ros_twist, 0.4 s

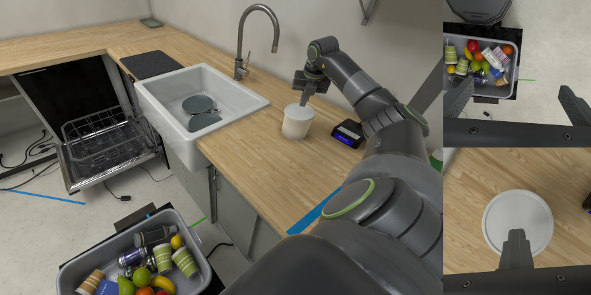R 477 -697 154, 15 -19 -97, -78 -63 0, 0. L 311 319 260, 0 0 -100, 0 100 0, 110. Camera 120 -51 575, 57 -43 -70, -60 -80 0

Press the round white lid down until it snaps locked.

right_twist: {linear: {x: 0.018, y: 0.017, z: -0.003}, angular: {x: 0.00, y: 0.00, z: 0.00}}
right_gripper: {position: 0.000}
left_twist: {linear: {x: 0.000, y: 0.000, z: 0.000}, angular: {x: 0.00, y: 0.00, z: 0.00}}
left_gripper: {position: 0.110}
